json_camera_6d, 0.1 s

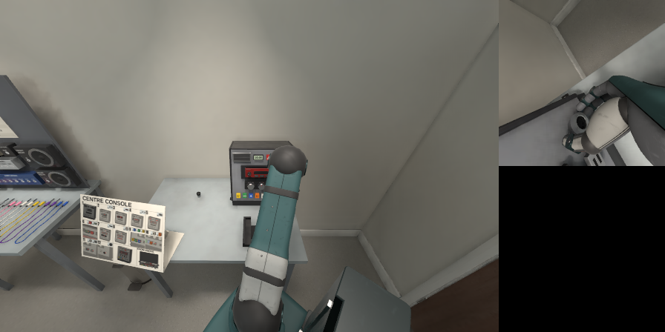R 204 178 970, -3 -37 93, 41 84 35, 44, tips 15 17 124, 21 76 125, 4 76 125. Base. Head -50 36. Camera 808, 0 -81 -58
{"arm": {"position": [0.204, 0.178, 0.970], "rotation": [0.910, -0.393, -0.128, 0.412, 0.840, 0.354], "gripper": 0.044, "thumb": [0.015, 0.017, 0.124], "index": [0.021, 0.076, 0.125], "middle": [0.004, 0.076, 0.125]}, "base": [0.000, 0.000, 0.000], "head": [-0.872, 0.622]}

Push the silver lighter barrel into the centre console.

{"arm": {"position": [0.203, 0.181, 0.958], "rotation": [0.911, -0.393, -0.128, 0.412, 0.840, 0.354], "gripper": 0.045, "thumb": [0.016, 0.016, 0.124], "index": [0.021, 0.076, 0.125], "middle": [0.004, 0.076, 0.125]}, "base": [0.000, 0.000, 0.000], "head": [-0.874, 0.622]}
